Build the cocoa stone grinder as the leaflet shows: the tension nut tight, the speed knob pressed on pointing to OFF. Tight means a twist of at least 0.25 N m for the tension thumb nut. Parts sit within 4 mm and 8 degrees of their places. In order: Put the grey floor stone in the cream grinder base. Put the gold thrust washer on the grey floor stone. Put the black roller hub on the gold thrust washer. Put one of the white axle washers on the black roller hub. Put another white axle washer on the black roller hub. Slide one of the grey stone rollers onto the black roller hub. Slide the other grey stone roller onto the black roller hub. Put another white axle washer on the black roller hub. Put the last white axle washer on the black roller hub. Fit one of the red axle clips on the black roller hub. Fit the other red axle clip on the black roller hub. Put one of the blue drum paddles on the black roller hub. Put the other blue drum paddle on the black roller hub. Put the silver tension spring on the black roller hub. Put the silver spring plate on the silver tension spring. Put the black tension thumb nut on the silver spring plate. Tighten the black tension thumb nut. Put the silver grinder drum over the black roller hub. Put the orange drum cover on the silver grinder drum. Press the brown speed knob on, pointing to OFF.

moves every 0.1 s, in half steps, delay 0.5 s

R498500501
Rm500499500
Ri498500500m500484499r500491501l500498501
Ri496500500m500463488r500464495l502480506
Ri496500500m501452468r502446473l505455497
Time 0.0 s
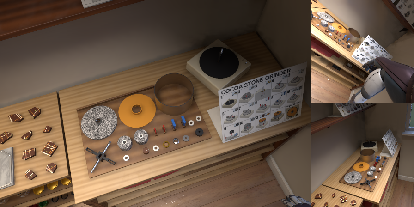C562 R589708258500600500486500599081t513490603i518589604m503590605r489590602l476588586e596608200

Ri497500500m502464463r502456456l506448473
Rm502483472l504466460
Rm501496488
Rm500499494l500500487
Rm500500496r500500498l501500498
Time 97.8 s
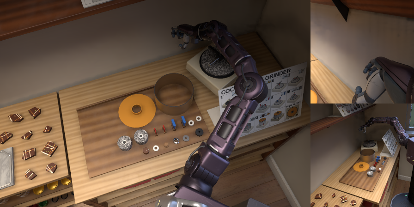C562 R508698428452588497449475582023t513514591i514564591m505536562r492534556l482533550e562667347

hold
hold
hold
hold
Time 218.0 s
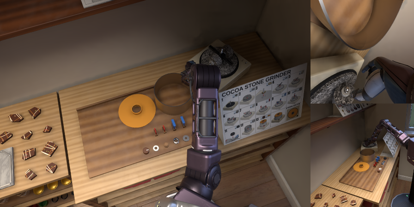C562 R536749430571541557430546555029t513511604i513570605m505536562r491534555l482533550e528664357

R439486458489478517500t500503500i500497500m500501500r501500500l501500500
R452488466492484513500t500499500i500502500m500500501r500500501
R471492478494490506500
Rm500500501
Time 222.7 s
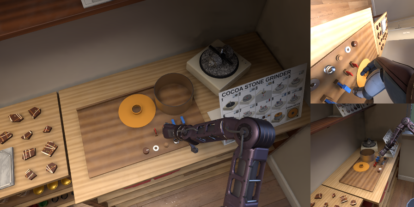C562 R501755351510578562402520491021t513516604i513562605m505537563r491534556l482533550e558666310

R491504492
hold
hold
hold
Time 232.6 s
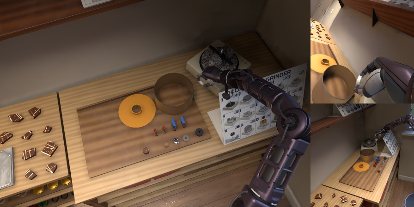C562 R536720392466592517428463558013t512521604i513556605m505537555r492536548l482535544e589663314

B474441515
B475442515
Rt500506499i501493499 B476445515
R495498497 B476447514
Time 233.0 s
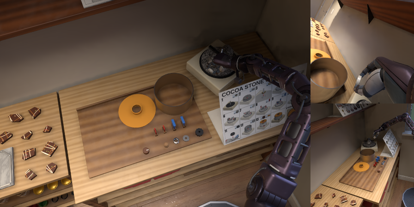C562 R548721409465592516426463555013t512521604i513556605m505537555r492536548l482535544e604663332

B477449513
B479453512
B481459511
B484465509
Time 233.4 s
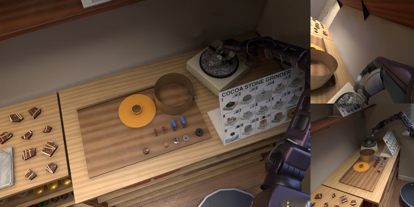C562 R560721427465592514423463552013t514522604i513557605m505538555r492536548l482535544e619663353

B487470507
B489476506
B492482505
B495489503
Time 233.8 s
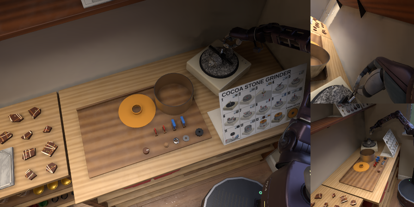C562 R569721443464592513421463549013t513521604i513557605m505538555r492536548l482535544e632663372

hold
hold
hold
hold
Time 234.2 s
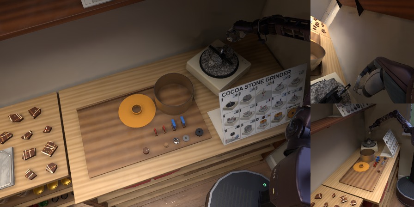C562 R574720452464592512420463547013t513521604i513557605m505538555r492536548l482535544e639663383

hold
hold
hold
R500502498498500500500
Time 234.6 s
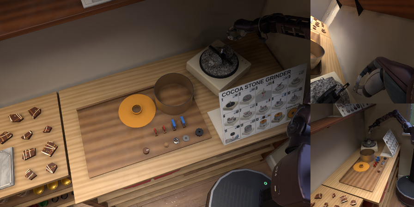C562 R575720453464592512420463547013t513521604i513557605m505538555r492536548l482535544e641663386

R509516509490506503500
R519532524483512506500
R527546535475516507500
R533556540469518508500
R536558542467520508500t500508498i501492498
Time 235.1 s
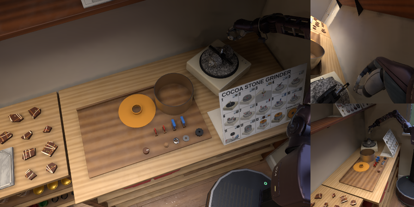C562 R575721453464592512420463547013t513521604i513557605m505538555r492536548l482535544e641663386

R536556542469520510500t500509498i501491498m500500499
R529548535473518507500t500508498i501492498r499500499l500500499
R521538526479514507500t500509498i501491497
R512522513488508503500t500508498i500492498m500500499
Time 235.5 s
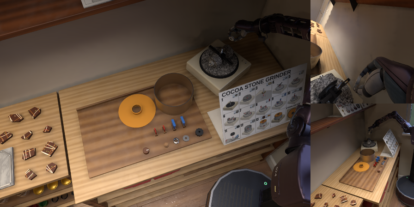C562 R578726458461592504425466556013t513521604i513557605m505538555r492536548l482535544e639667389

Rt500507499i500493499
Rt501507499m500500501r500500501
Rl501500501
Ri501493498
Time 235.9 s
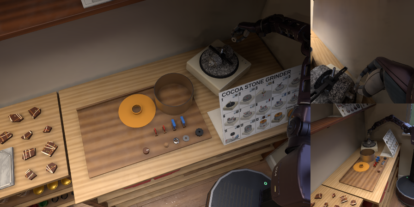C562 R585738466455589488435476572013t513522604i513556605m505538554r492536548l482535544e634679396

hold
hold
R500496496
hold
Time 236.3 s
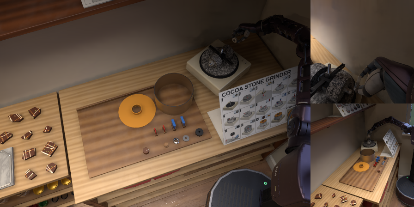C562 R586741468453587485438480575013t512522604i512557606m506538553r491536548l481535543e633683397

hold
hold
R504524498502502498500
R506548497503506496500
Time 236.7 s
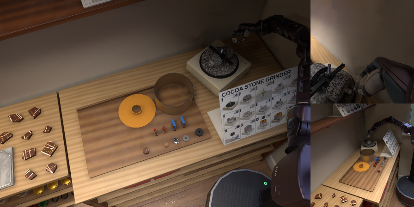C562 R586741468454587485438479575013t513521605i512556605m506537555r491536549l482535544e633683397

R504566500
R502564500
R500542500
R498516498
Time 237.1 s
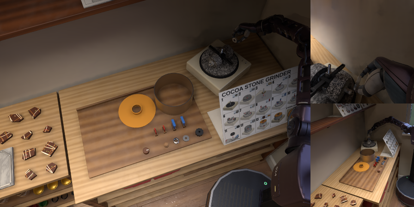C562 R587741468454587486438479575013t513521605i512556605m506537555r491536549l482535544e633683397

hold
hold
hold
R497496494502500500500
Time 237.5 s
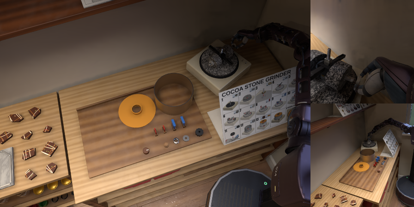C562 R588753468455588488439480577013t513521605i512556605m506537555r491536549l482535544e634689398

R495494491
R491494489
R489496489
R489498489
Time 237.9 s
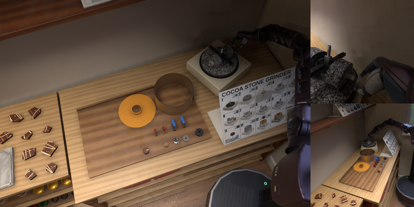C562 R587754468455588488439479577013t513521605i512556605m506537555r491536549l482535544e634691399

R491500491
Rt499507498
R498498496
hold
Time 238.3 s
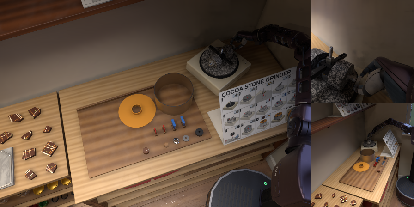C562 R587754467455588489439479576013t513521605i512556605m506537555r491536549l482535544e634689398

hold
R493500491
R486500484
R481498480
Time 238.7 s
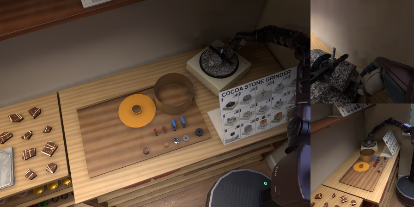C562 R585754466455588489439479576013t512521605i512556605m506537555r491536549l482535544e634688398

R484498482t501507499
R488500487
hold
hold
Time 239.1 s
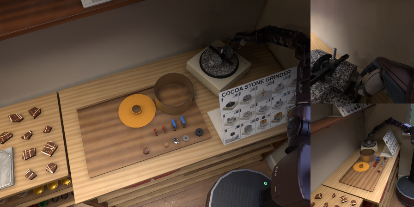C562 R584754465455588488439479576013t511522604i512556605m506537555r491536549l482535544e634688398

Rt501505499i501494499
Rt500502500i500498500
Rt500499500i500501500
Rt500497500i500503500
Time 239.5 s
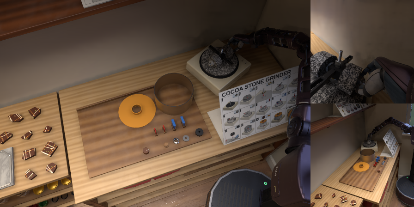C562 R581754463455589489439479577013t512522604i512557605m506538555r491536549l482535544e635686397

Rt500495500i500505500
Rt500491500i500509500m500499503r500499502l500499502
Rt501493500i501509500m500500505r500498503
Rt501496500i501507499m500499506r500499502
Rr500500502l500500501
Rm500500503r500500502l500500501
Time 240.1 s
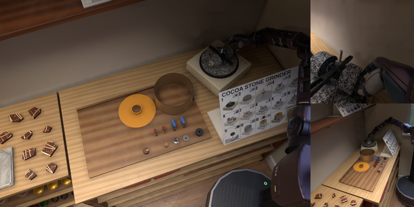C562 R581754463455588489439479576015t512520605i512559606m506538555r491536549l482535544e635686397

R500496500t501500500l500500501
R509484507i500499500r500500502l500500501
R518472514t501504499i500496500r500500503l501499503
R517476510t501509499i501491500m500500498r500500501l501499501
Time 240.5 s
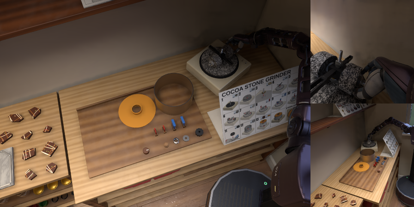C562 R581754463455588488439479576027t512513605i513568605m506537559r491534551l482534546e635686397

Rt499500500i500499501m500500501r500500502l501499502
Rt500497501i500500501m500500501
hold
Rt500497500
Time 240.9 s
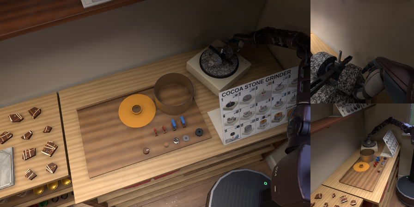C562 R582753463455588488439479576027t512513605i513569605m506537562r491534553l481534547e635686397

Rt500498500i499501500
Rt500494501i499507501
Rt500487501i500516500
Rt500482499i500518499
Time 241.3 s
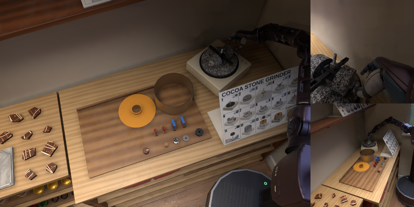C562 R584750465455588488439479576023t513516604i513565606m506537562r491534555l482533550e635685397

Rt501485498i501516497
Rt500488498
hold
hold
hold
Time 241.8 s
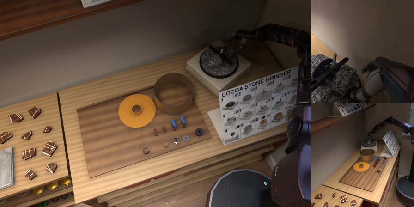C562 R584750465455588488439479576035t513508606i512573607m506537563r491534556l482533550e635685397

hold
hold
hold
hold
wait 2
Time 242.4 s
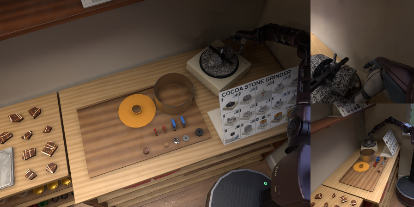C562 R584750465455588488439479576060t513490603i513589604m506537563r491534556l482533550e635685397

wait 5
R500472496t500506501i499495501
R500444496t500511498i499485494
R498426496t500515491i500482488
R498430496t500513488i501487488
R498456498t500510488i501491492
R500482498t500509494i500497498
Rt500504497i500497499
Rt500503499i500498500
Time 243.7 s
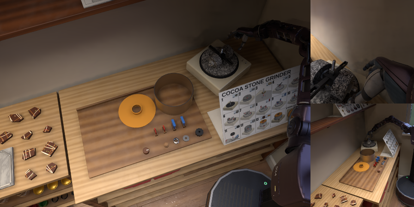C562 R584743465455589489439479577046t513498604i512577602m506537563r491534556l482533550e635681396

Rt500502499i500498499m500500499r500500499
Ri500498500m499500500 B502502500
Rt500502500i500497500m500500499 B506507501
Ri500499500m500499500 B513515502
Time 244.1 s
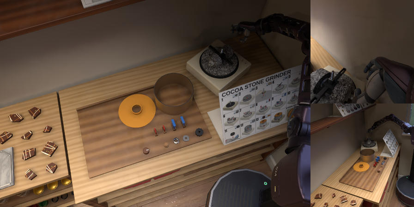C562 R584735465455589489439479576027t513512591i513566592m506537563r491534556l482533550e634675394

R493498495t500502500i500497499 B520523504
Rt501500500i500501500 B526530505
B531536505
Rm500501500 B536541506
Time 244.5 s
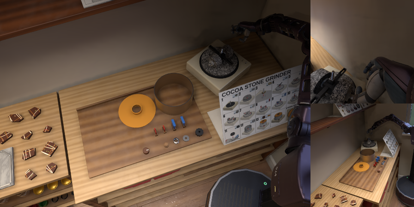C562 R584735465455588488439479576024t513514590i513564591m505537562r491534555l482533550e633675394

B540545507
B542547507
B544550508
B544550508
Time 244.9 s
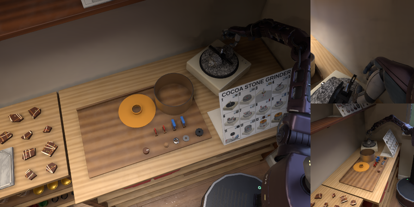C562 R572735458455588488438479576020t513516590i514562591m505536562r491534555l482533550e622675387

B543549508
B540547507
B538544506
B535540506
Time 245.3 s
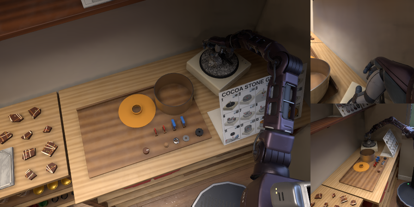C562 R543735440455588487437479574022t514515590i514563591m505537562r491534555l482533550e598675373

B530534505
B524527504
R504500500500500500500 B518520503
B511513502
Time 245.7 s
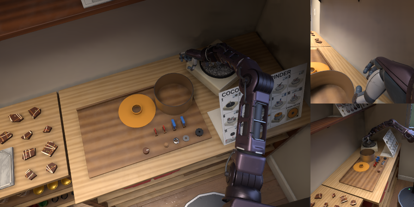C562 R515735423456589486435479573022t514515590i514563591m505537562r491534555l482533550e572675357

hold
hold
hold
hold
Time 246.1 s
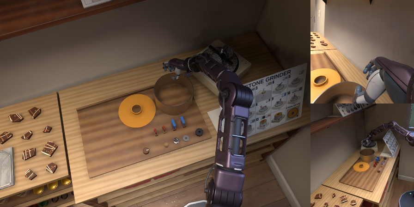C562 R497735411456589485434479572022t514515590i514563591m505537562r491534555l482533550e554675345

hold
R486498471502508492500
R479500443501516486500
R474498419501520480500
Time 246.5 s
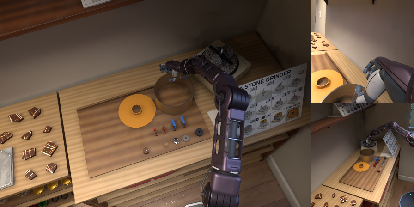C562 R495735409456589485434479572022t514515590i514563591m505537562r491534555l482533550e550675343

R471502407501524476500
R469514401501526472500
R467530400501524472500
R469548407501522474500
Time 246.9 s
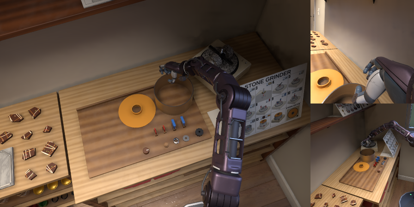C562 R494736406458590487436481574022t514515590i514563591m505537562r491534555l482533550e550673342

R474562419501520478500
R478574427501518480500e471530526
R480580431501518482500e466544534
R478584433501518482500
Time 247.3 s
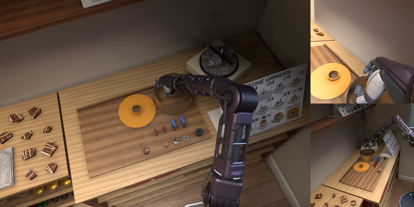C562 R489738388473596494447490584022t514515590i514563591m505537562r491534555l482533550e549657333

R477582437501516482500
R481570447501514484500
R488552457501512488500
R495528474
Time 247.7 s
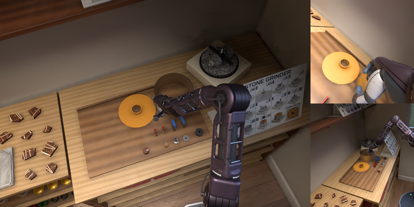C562 R485749373486599498457496590022t514515590i514563591m505537562r491534555l482533550e544658334

hold
hold
R500498498
hold
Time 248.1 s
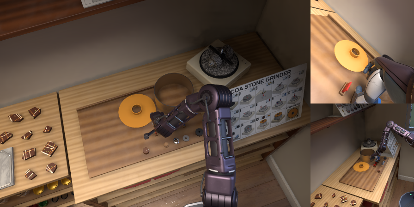C562 R481766360499600500468500595022t514515590i514563591m505537562r491534555l482533550e535671342

R498512498e494510504
R498538498e493534512
R498552498
R500548498
R500530498
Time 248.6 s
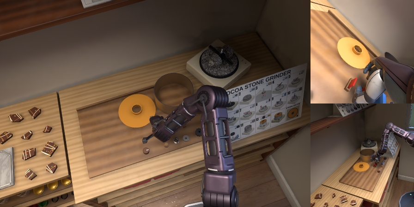C562 R481769358500600500470500595022t514515590i514563591m505537562r491534555l482533550e533675344

R502514498
hold
hold
hold
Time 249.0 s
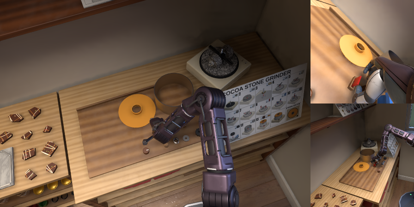C562 R481775358501600500470500595022t514515590i514563591m505537562r491534555l482533550e532681346

Rt500504500i500495500
hold
Rt500504500
Rt500503500i500495500
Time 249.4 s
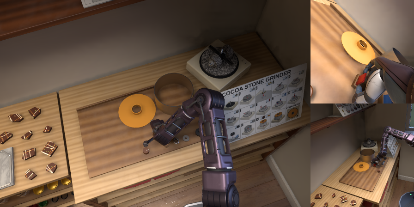C562 R481779358500600500470500595022t514515590i514563591m505537562r491534555l482533550e533686347

Ri500495500
Rt501502500i501495500
Rt500503500i500497500
Rt500499500i500499500
Rt500502499i501497499m500500499l500500499
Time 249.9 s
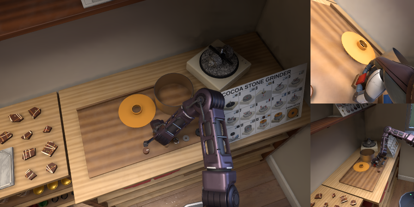C562 R481779358500600500470500595017t514518590i514559591m505537562r491534555l482533550e533686347

Rt500504498i501494497m500500497r500500497l500500498
Rt500506498l501500498
Rt501506498i501492497m500500497l501500498
R498488496500498500500m500500497r500500498l501501498
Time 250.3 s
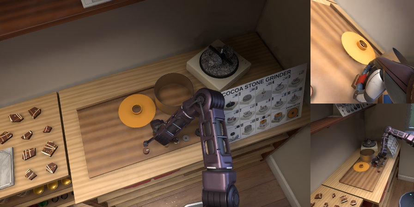C562 R481779358500600500470500595013t514521591i515555592m505537562r491534555l482533550e533686347

R496470496r500500498
R498456498t500505498m500500497r500500498l500500498
R500452498
R502462498m500500498r500500498l500500498
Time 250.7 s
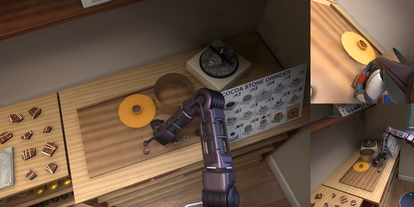C562 R481779358500600500470500595011t514522590i515555592m505537560r491534553l482533548e533686347

R502480498m500500498r500501498e498476492
hold
hold
Rm500501498r500501498l500501499
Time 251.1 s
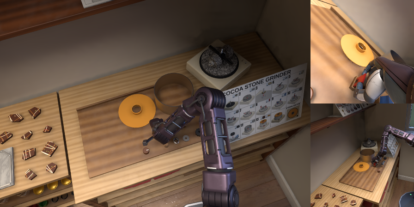C562 R481774358500600500469500595011t515523590i514555592m505537557r492534551l483533546e533681346

R498494500
R492470506500496500500
R487442515500492500500
R485418521500490500500e502424464
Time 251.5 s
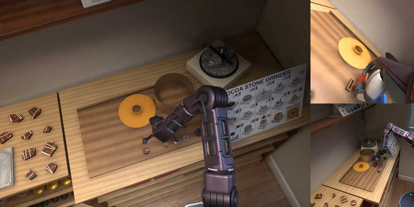C562 R481769358500600500469500595011t515523590i514555592m505537554r492535549l482533544e533675344

R485406527500488500500e501414452
R485400529500486500500
R484402531500484500500e520442459
R476416541500478500500e529478484
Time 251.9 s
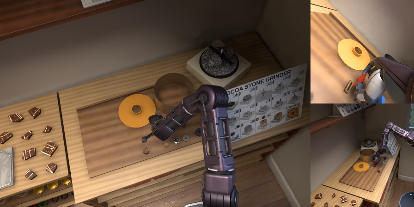C562 R480767358500600500468500595011t515523590i514555592m505538552r492535547l482534543e533673343

R469438552500472500500e518502503
R467468554500472502500e501516512
R470488546500476502500
R483498527502486500500
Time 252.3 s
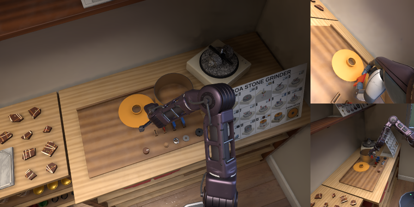C562 R477747365500600500459500591011t515523590i514555592m505538552r492536547l482534543e534657334

R494498508502494500500
hold
hold
R500500498t499504498r500501500l500501500
